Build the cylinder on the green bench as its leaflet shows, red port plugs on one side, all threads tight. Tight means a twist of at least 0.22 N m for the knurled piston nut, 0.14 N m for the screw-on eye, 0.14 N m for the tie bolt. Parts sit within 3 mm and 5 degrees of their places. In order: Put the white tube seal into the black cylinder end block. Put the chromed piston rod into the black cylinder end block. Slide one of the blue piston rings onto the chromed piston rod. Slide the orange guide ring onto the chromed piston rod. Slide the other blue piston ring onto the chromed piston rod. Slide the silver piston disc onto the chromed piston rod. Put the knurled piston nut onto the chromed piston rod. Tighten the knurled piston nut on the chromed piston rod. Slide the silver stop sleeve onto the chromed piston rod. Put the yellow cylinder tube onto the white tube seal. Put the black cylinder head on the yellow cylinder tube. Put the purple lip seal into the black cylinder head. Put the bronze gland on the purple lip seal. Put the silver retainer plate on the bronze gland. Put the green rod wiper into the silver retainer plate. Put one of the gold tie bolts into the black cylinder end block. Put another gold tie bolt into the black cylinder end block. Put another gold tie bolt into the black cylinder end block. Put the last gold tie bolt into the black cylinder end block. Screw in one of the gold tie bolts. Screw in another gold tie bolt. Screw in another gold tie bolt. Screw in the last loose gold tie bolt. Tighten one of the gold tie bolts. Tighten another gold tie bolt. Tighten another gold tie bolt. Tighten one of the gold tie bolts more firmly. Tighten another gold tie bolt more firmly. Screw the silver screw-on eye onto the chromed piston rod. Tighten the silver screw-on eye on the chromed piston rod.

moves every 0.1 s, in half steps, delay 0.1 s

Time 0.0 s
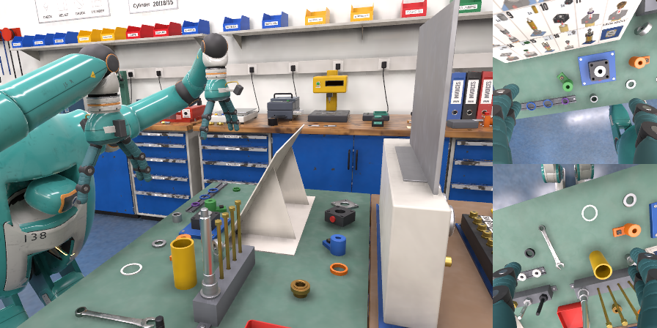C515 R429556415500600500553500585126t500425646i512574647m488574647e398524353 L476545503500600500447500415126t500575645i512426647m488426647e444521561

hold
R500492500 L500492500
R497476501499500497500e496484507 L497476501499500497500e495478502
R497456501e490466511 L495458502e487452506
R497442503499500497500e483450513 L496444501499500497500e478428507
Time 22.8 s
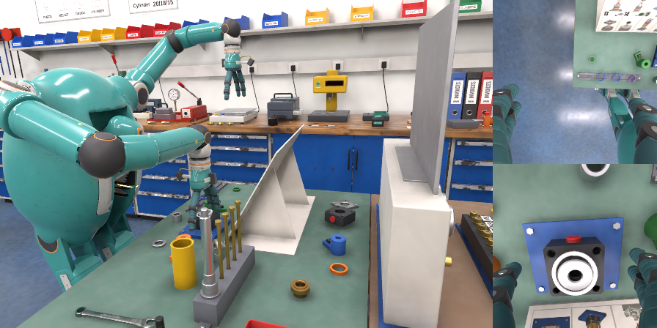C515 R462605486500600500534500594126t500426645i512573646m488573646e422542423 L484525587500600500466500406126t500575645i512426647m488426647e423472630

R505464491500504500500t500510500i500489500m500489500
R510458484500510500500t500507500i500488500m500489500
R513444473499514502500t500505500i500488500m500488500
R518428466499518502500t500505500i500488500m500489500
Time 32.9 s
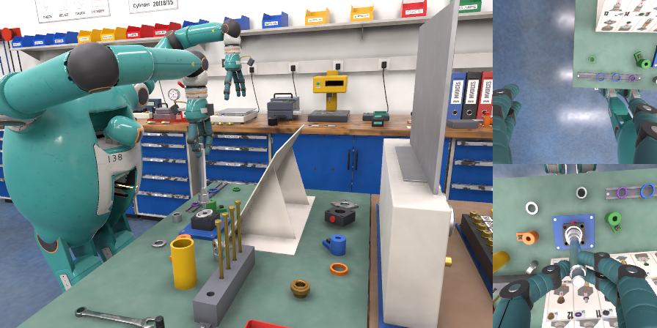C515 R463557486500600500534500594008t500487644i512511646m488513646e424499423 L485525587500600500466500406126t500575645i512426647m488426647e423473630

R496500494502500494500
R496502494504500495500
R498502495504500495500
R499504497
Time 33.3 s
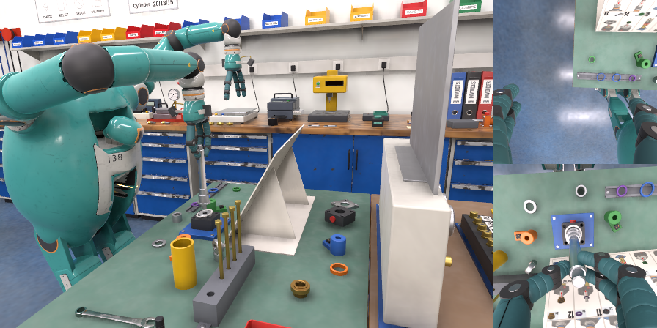C515 R462557485503600502534497594008t500487644i512511646m488513646e423499420 L485525587500600500466500406126t500575645i512426647m488426647e424473630

R497504501
R497506501
R500506500
hold
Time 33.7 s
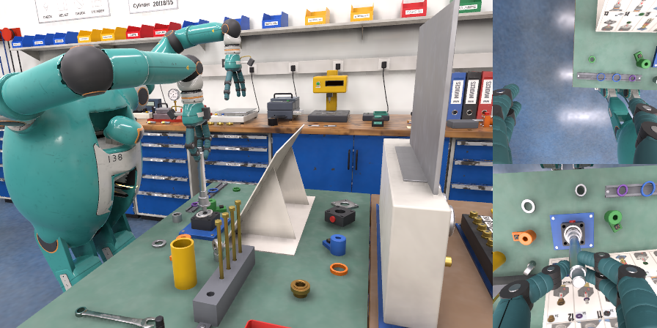C515 R462559485504600503534496594008t500487644i512511646m488513646e422500419 L485526587500600500466500406126t500575645i512426647m488426647e424473630

hold
hold
R497492501
R495490502
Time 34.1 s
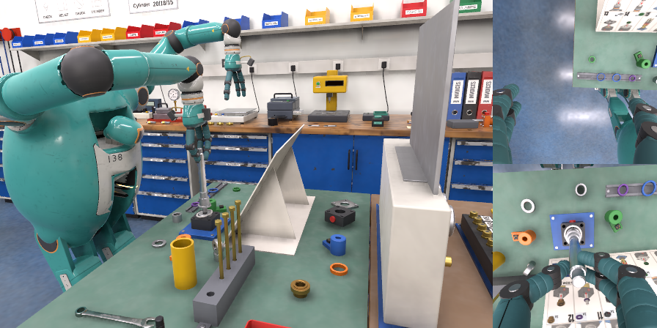C515 R462560485504600503534496594008t500487644i512511646m488513646e422500419 L485525587500600500466500406126t500575645i512426647m488426647e424473630

hold
R497498501
R499500502
hold
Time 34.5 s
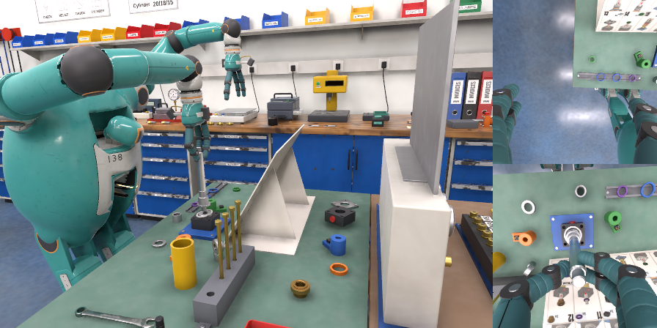C515 R461559486504600502534496594008t500487644i512511646m488513646e422500419 L485525587500600500466500406126t500575645i512426647m488426647e424473630

hold
hold
R501498498
R503502497
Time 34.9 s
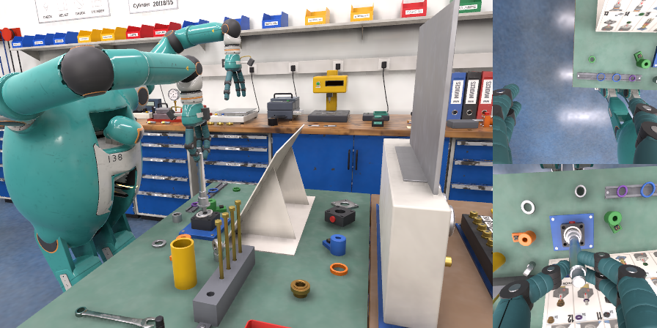C515 R462559486504600502534496594008t500487644i512511646m488513646e422500419 L485526587500600500466500406126t500575645i512426647m488426647e424473630

R503504497
R500506500
R500506500
R500506500
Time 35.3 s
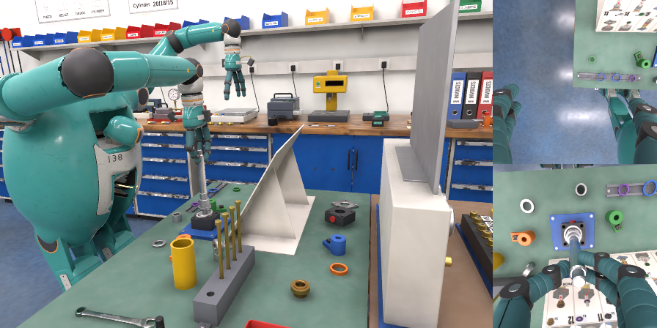C515 R462561485504600503534496594008t500487644i512511646m488513646e422501419 L485526587500600500466500406126t500575645i512426647m488426647e423473630

R498508499
R497506501
R500506500
R500506500t500526486m500474486
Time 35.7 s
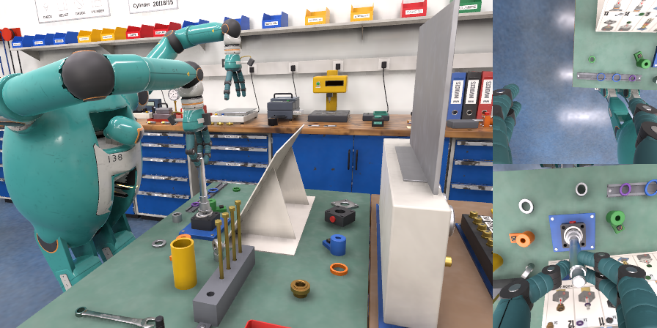C515 R462563485504600503534496594008t500487644i512511646m488513646e423502419 L485526587500600500466500406126t500575645i512426647m488426647e424473630

R500508500
R500508500
R500504500
R498496499
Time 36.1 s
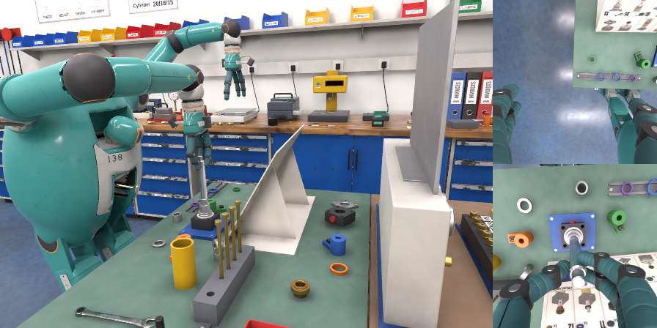C515 R462565485504600503534496594008t500487645i512511646m488513646e423504419 L485525587500600500466500406126t500575645i512426647m488426647e423473630

hold
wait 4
R499500502t500519491i500485493m500481491
Rt500506498i500495499m500494498
R500500500t500499500i500501500m500501500
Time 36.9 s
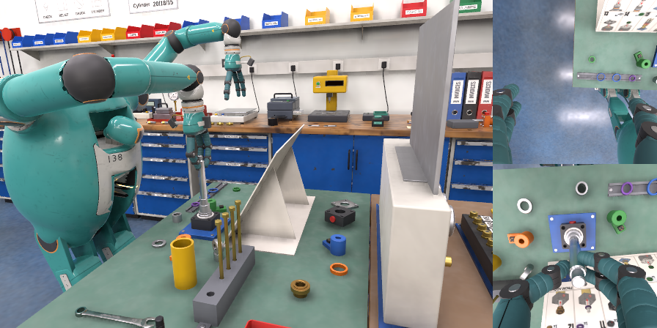C515 R462565485504600503533496594008t500487645i512511646m488513646e423504419 L485525587500600500466500406126t500575645i512426647m488426647e424473630

Rt500498500i500502500m500502500
Rt500497500i500503500m500503500
Rt500496500i500505500m500504500
Rt500489500i500513500m500511500
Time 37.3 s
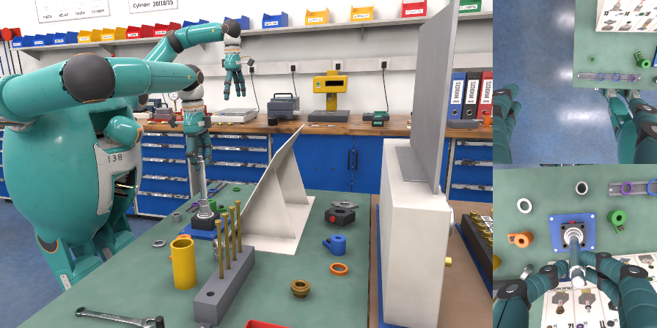C515 R462565485504600503534496594015t500483645i512514646m488516647e423504419 L485526587500600500466500406126t500575645i512426647m488426647e424473630

Rt500491500i500511500m500511499
Rm500507500
Ri500503500m500502500
hold
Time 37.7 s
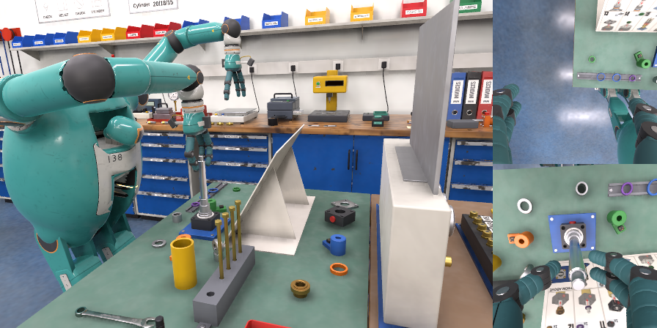C515 R462565485504600503533496594035t500474645i512525646m488526646e423504419 L484526587500600500466500406126t500575645i512426647m488426647e424473630

hold
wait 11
R500486500
R500470500
R500458500
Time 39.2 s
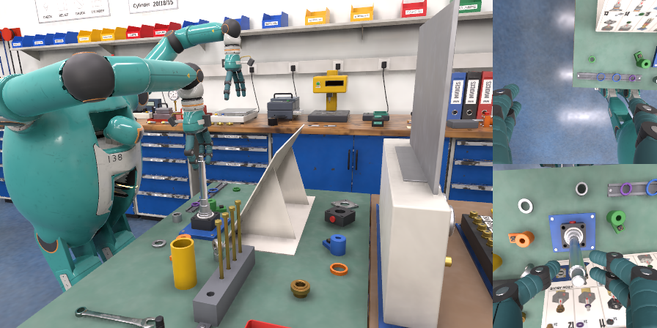C515 R462563485504600503534496594034t500474645i512525646m488525646e423503419 L485525587500600500466500406126t500575645i512426647m488426647e424473630

R500448500
R499428497
R495414490
R483424464499500502500
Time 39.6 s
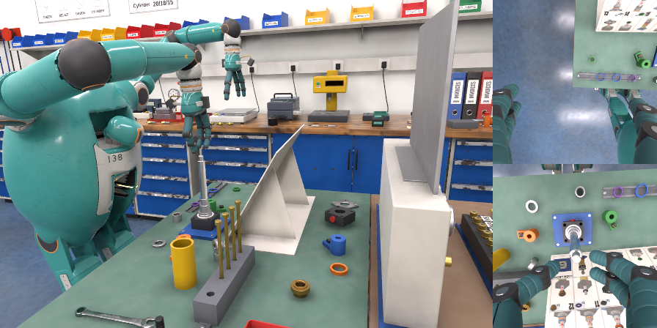C515 R462552485504600503534496594034t500474645i512525646m488525646e422497419 L485526587500600500466500406126t500575645i512426647m488426647e424473630

R468444438e458468456
R456472419497500501500
R450492411
R449502409499500504500
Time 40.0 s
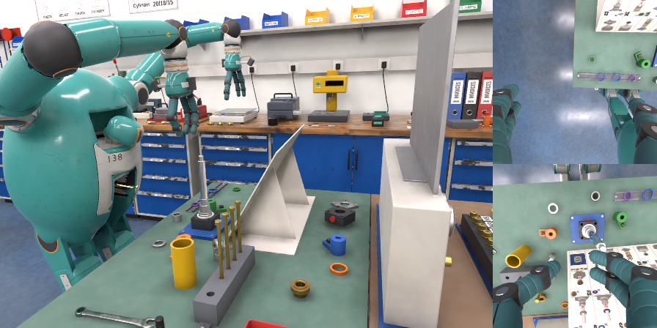C515 R454539471504600502534497594034t500474645i512525646m488525646e413491410 L484525587500600500466500406126t500575645i512426647m488426647e423473630

R449500407
R449500407
R449500407499500504500e413500445
R447500408
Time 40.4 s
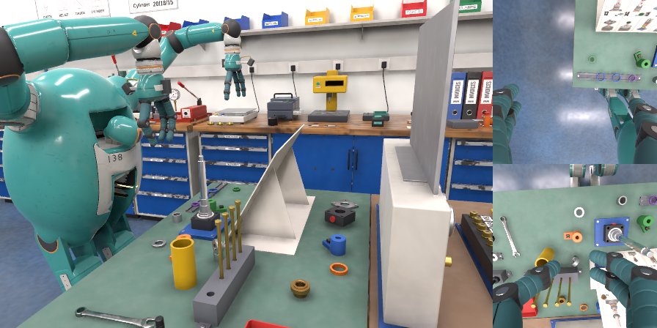C515 R442539450502600501534498594034t500474645i512525646m488525646e396493394 L485525587500600500466500406126t500575645i512426647m488426647e423473630

R443500413
R435500425497500501500
R433500437
R442500453499500504500
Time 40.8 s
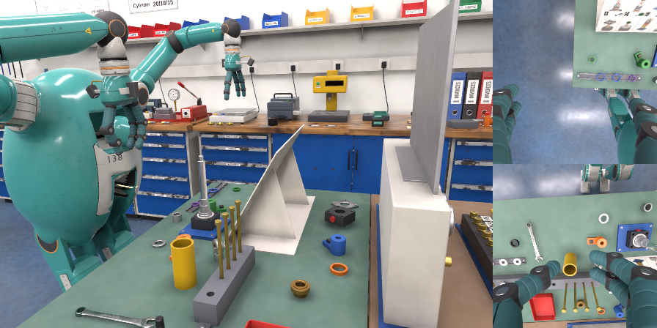C515 R429539432502600500534499594034t500474645i512525646m488525646e374493385 L484525587500600500466500406126t500575645i512426647m488426647e424473630

R456500468
R478500484
hold
R500500500
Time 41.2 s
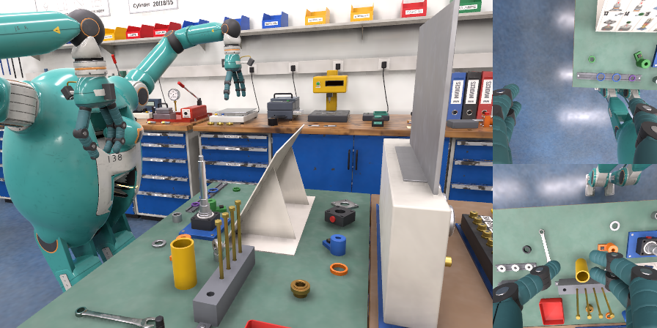C515 R421539426500600500533500594035t500474645i512525646m488525646e361493383 L484525587500600500466500406126t500575645i512426647m488426647e424473630

hold
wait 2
L499500502
L499500504498500499500
L499502504498502499500e496504507
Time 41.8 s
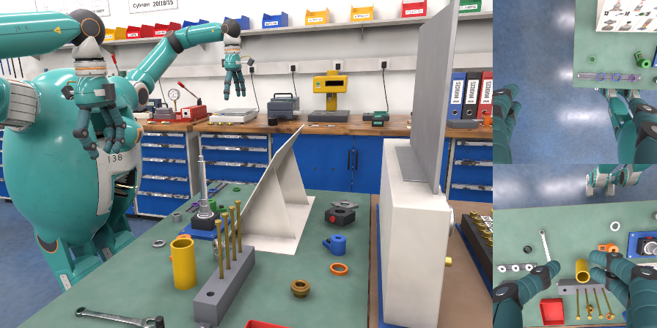C515 R421539426500600500534500594035t500474645i512525646m488525646e361493383 L484525587501600500466500406126t500575645i512426647m488426647e424473630

L496502505497502501500e494502506
L496502505496502501500e492506510
L496504505496504501500e494510511
L496504505494504500500e494512513
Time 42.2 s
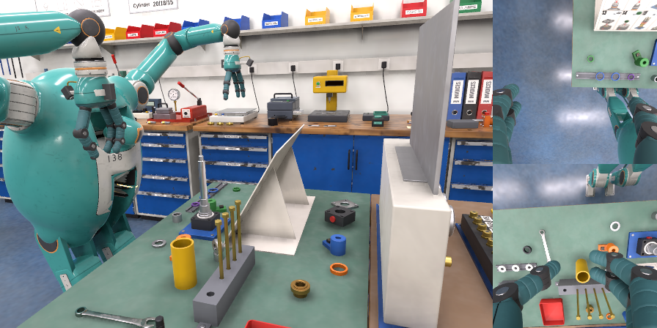C515 R421539426500600500534500594035t500474645i512525646m488525646e361492383 L484526588500600497464497407126t500575645i512426647m488426647e423474632

L494506504494504500500
L494508504494506500500e494518517
L493510502494506500500e495516515
L494510498492508499500e497520516
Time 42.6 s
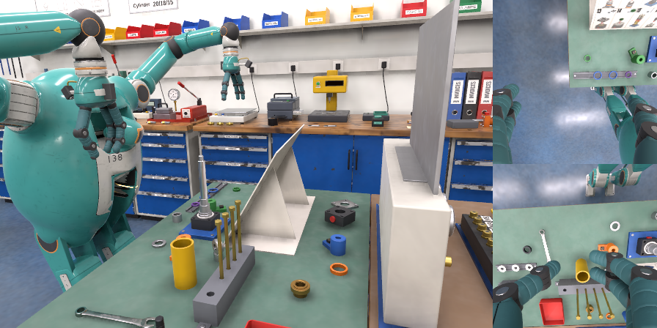C515 R421539426500600500534500594035t500474645i512525646m488525646e361493383 L482528589500600492461493408126t500575645i512426647m488426647e422478635

L495512496489510501500e499524516
L494516492490512503500e504526514
L494514487491512501500e506526513
L493516483489514501500e506528513
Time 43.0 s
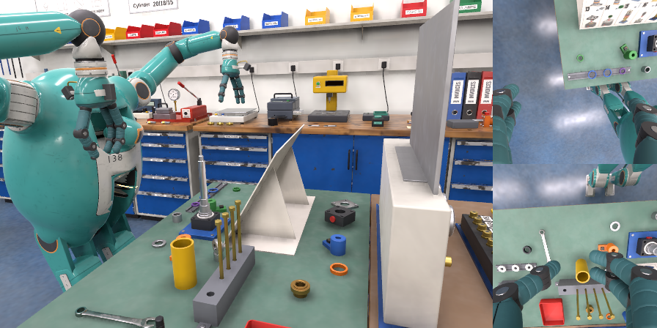C515 R421539426500600500534500594035t500474645i512525646m488525646e361493383 L481530588498599485454486413126t500575645i512426647m488426647e422483638

L491516478489518501500e511530510
L491518471490520503500e519532506
L493516466491522501500e522530503
L492516461491524501500e527528503
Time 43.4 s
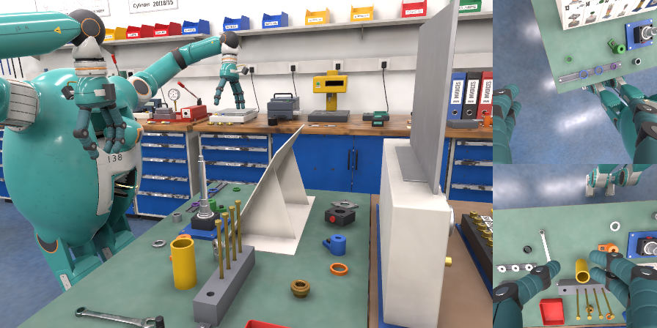C515 R421539426500600500534500594035t500474645i512525646m488525646e361493383 L479534582495597478442479421126t500575645i512426647m488426647e424489641

L491512459491524501500e528524497
L489510452491528501500e532522494
L486512449494530500500e535520489
L485508446494530498500e535512484
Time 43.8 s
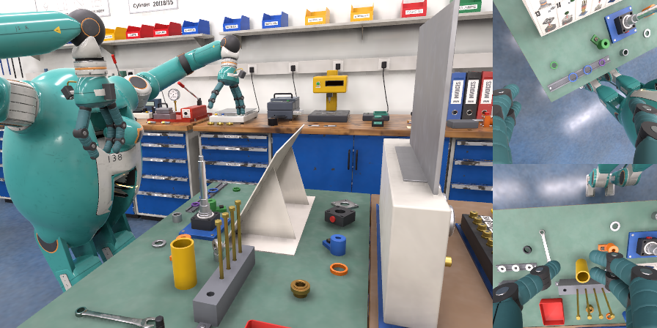C515 R421539426500600500534500594035t500474645i512525646m488525646e361493383 L477537572489596473428474436126t500575645i512426647m488426647e431495640

L484506448496530499500e537504479
L480502447499532497500e537500477
L478502448501534498500e536494474
L477502450501534496500e536490470
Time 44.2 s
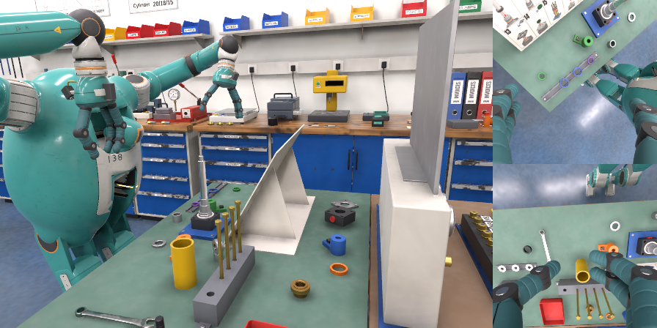C515 R421539426500600500534500594035t500474645i512525646m488525646e361493383 L473538560484596475414474456126t500575645i512426647m488426647e439497636

L476496452504532495500e534486469
L474498457506532496500e532482467
L475498462506532494500e527474465
L474494466509532492500e522468465
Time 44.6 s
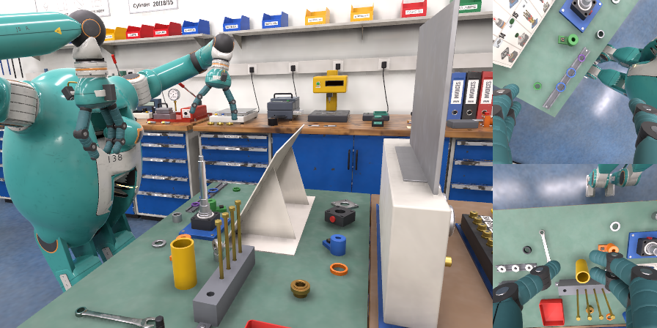C515 R421540426500600500534500594035t500474645i512525646m488525646e361493383 L467538550482597483405479479126t500575645i512426647m488426647e447494628

L474494470511530493500e519462462
L477496475511528493500e515462463
L477492480511528491500e509462467
L479494487513526492500e507462467
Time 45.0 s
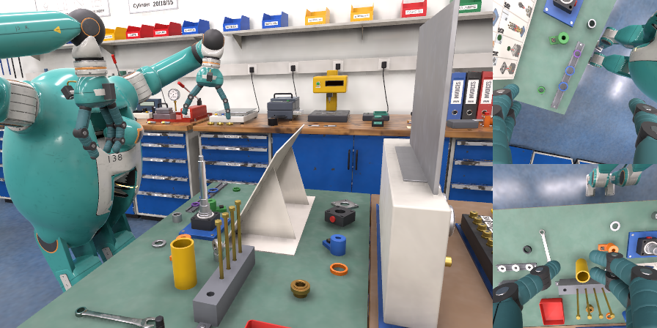C515 R421539426500600500534500594035t500474645i512525646m488525646e361493383 L462537545486599495401486500126t500575645i512426647m488426647e451486620

L482494492513522492500e500458468
L483494494513520492500e496456469
L484490497514518490500e492456474
L487494500514516490500e494464473
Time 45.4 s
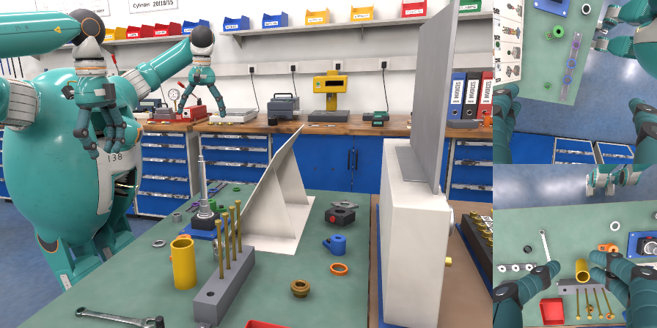C515 R421539426500600500534500594035t500474645i512525646m488525646e361492383 L458535543493599507402492515126t500575645i512426647m488426647e451476613

L490492503513514492500e492466474
L492490506513514492500e486462478
L492492506511512491500e486466480
L494492506511510493500e487470483
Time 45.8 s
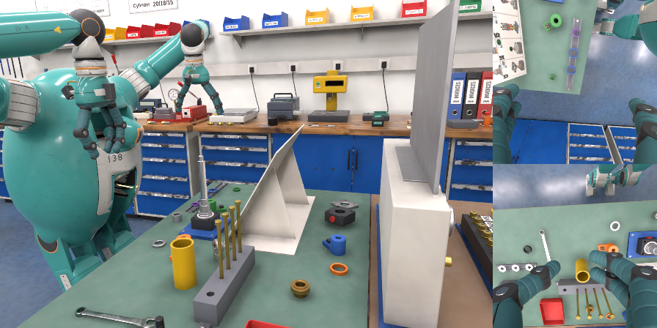C515 R421539426500600500534500594035t500474645i512525646m488525646e361492383 L456533544501598518403496526126t500575645i512426647m488426647e449468608

L496492507510508495500e486472485
L496494507508506494500e487476487
Re500500500 L496494505508504494500e487480489
L498496506506504496500
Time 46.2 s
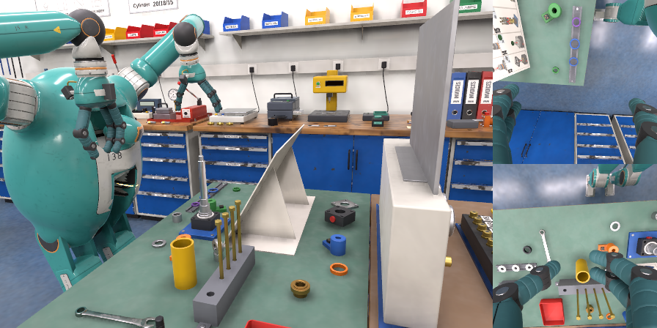C515 R421539426500600500534500594035t500474645i512525646m488525646e361492383 L455532546506597524405499530126t500575645i512426647m488426647e446462605

L499496504505504498500e493490496
L499494502503502497500
L499498502
hold
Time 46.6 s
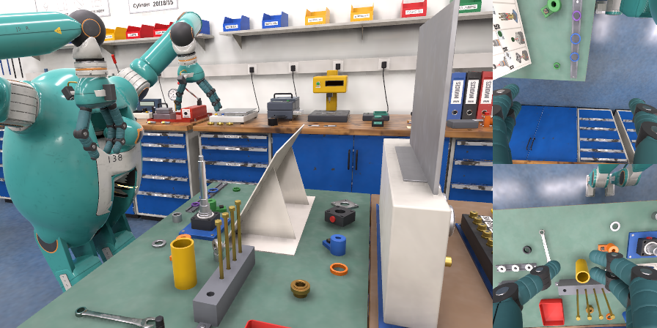C515 R421540426500600500534500594035t500474645i512525646m488525646e361493383 L455531547509596527405500533126t500575645i512426647m488426647e444460603

hold
hold
L500532500t500497500i500503500m500503500
L500564500t500488500i500512500m500512500e520512486
L502586501t500488500i500512500m500512500e527514477
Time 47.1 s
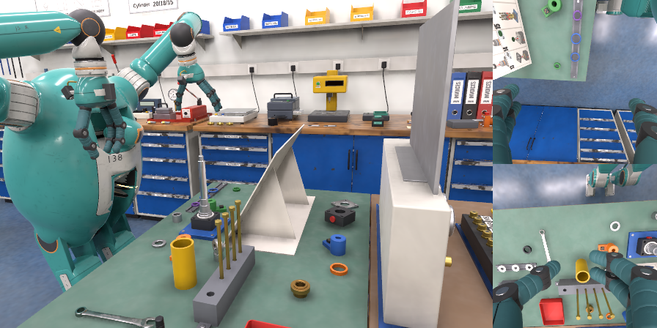C515 R421539426500600500534500594035t500474645i512525646m488525646e361492383 L455533547509596527405500533126t500574646i512427647m488427647e445460603

L500598500t500490500i500511500m500511500e534520474
Re503506499 L498606499t500493500i500511500m500511500e543530466
L500608500t500494500i500511500m500511500e545536460
L500604500t500494500i500511500m500511500
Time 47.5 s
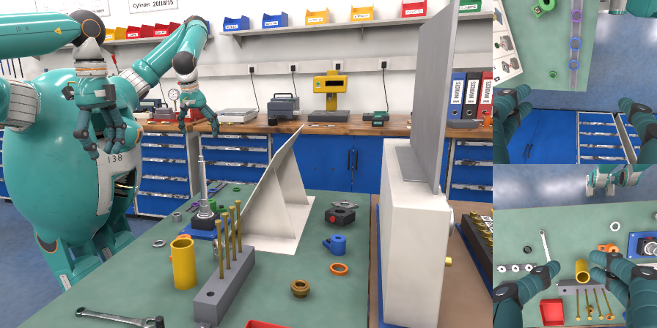C515 R421540426500600500534500594035t500474645i512525646m488525646e361493383 L455555547509595528405499532103t500561646i512441647m488441647e453465597

L497604501500500500500t500494499i500511499m500511499
L498604499t500493500i500511495m500511495
L501602498t500492499i500512490m500512490e541556453
L501598498t500491500i500513485m500513485e537558453
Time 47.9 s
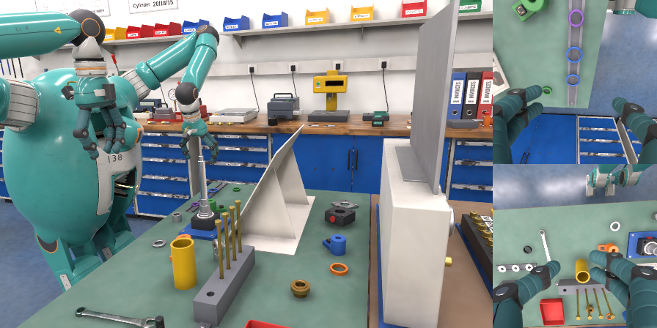C515 R421539426500600500534500594035t500474645i512525646m488525646e361493383 L455578547509595529405499532081t500553646i512456646m488456646e463476586

L500590500t500491496i500504493m500504493e532560462
L499576502t500491492i500503493m500503493
L502552501t500491489i500502497m500502497
L500528500t500493491
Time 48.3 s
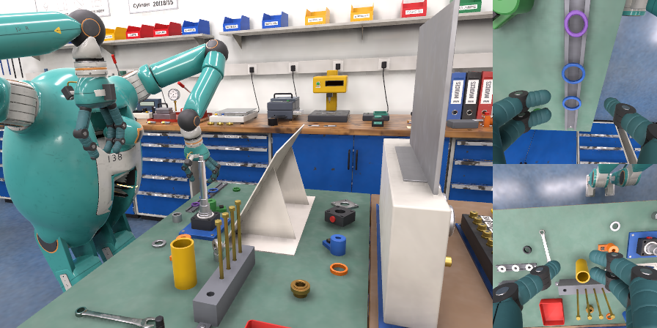C515 R421539426500600500534500594035t500474645i512525646m488525646e361493383 L455598547509595529405499532059t500542642i512466634m488466634e470489577

Li500501499m500501499
L500500500t500498496
Lt500497496
L500504500t500497501i500503499m500503499
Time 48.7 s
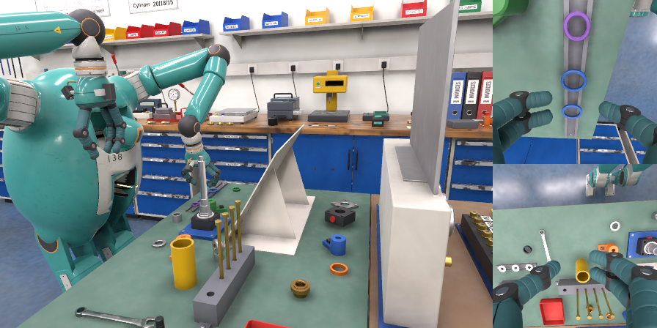C515 R421539426500600500534500594035t500474645i512525646m488525646e361493383 L455601547509595528405500532050t500535633i512468631m488468631e471492576

L500518500t500499499i500500499m500500499
L503534499t500500499
L503540499i500499500m500499500
L503536499
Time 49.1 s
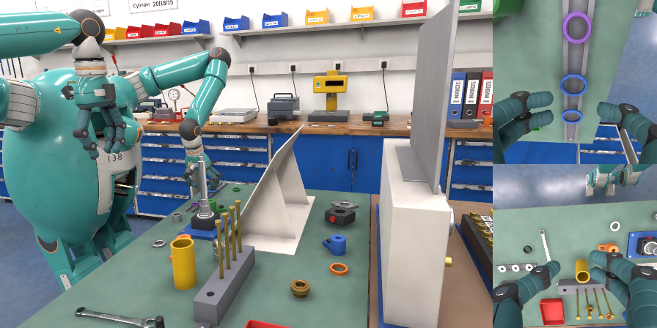C515 R421539426500600500534500594035t500474645i512525646m488525646e361493383 L455606547509596528405500533046t500533631i512469630m488469630e472495575

L502530501500502500500
L500522500
L500516500
L502512501
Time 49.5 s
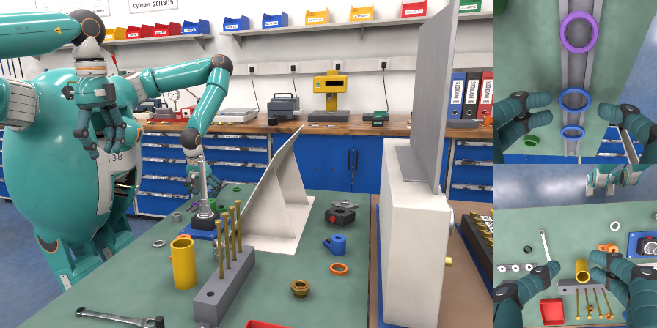C515 R421539426500600500534500594035t500474645i512525646m488525646e361493383 L455612547509595528406499533047t500533630i512469630m488469630e474501573

hold
L500502500
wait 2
L498500499t500496500i500505501m500505501
hold
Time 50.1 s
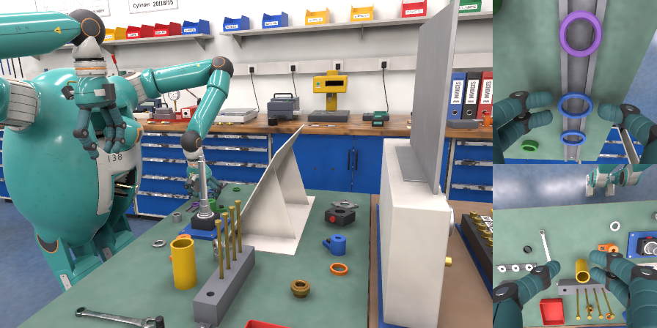C515 R421539426500600500534500594035t500474645i512525646m488525646e361493383 L456614547509595528406500533047t500533630i512469630m488469630e474502573

Li500505500m500505500
Lt500494500i500505500m500505500
Li500505500m500505500
Li500505500m500505500
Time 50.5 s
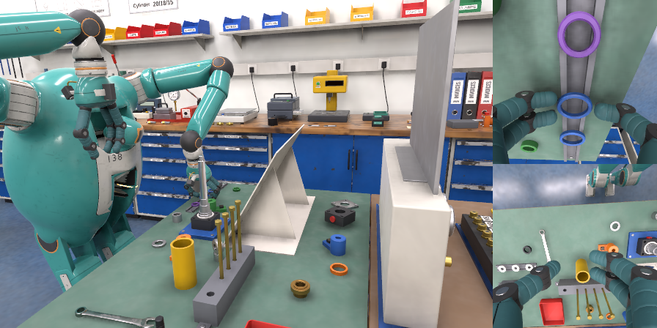C515 R421539426500600500534500594035t500474645i512525646m488525646e361493383 L455614547509595528406500533037t500529630i512474631m488474631e474502573

Lt500497500i500505500m500505500
Lt500501499i500501499m500501499
Lt500499498i500502498m500503498
Lt500496497i500503498m500504497
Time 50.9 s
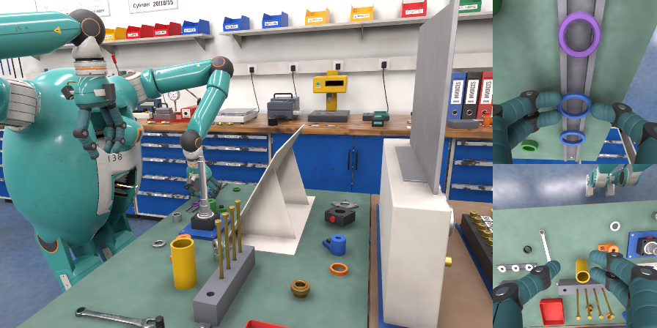C515 R421539426500600500534500594035t500474645i512525646m488525646e361493383 L455614547509595528406500533031t500526630i512478631m488477631e474502573

Lm500504498
Lt500494498i500504499m500506498
hold
Lt500494498
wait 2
L500494500
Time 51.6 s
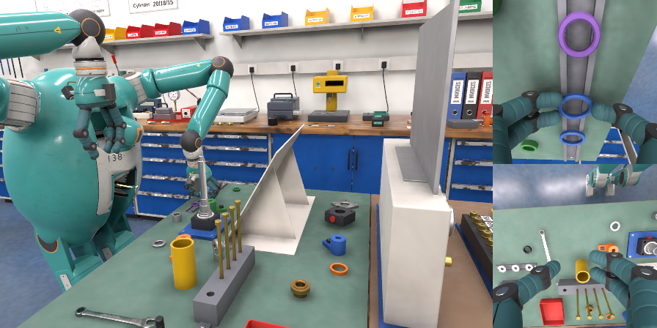C515 R421539426500600500534500594035t500474645i512525646m488525646e361493383 L455614547509595528406500533031t500526629i512479630m488477630e474502573

L498486499
L499480497e497478501
L501476498e496474501
L501466490
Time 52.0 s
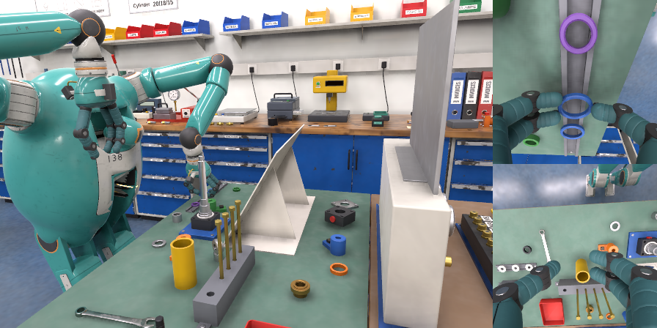C515 R421539426500600500534500594035t500474645i512525646m488525646e361493383 L455611546510596528406500533030t500526629i512479630m488478630e474500573

L503456478
L506444464
L509432450
L509424442
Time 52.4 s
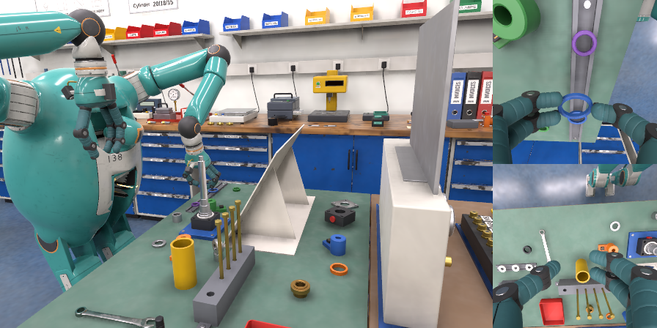C515 R421539426500600500534500594035t500474645i512525646m488525646e361493383 L456600540510596528406500533030t500526629i512479630m488478631e472492572

L508422439
L509420437e481452476
L509416437e479452476
Re497494501 L509416437e478458478
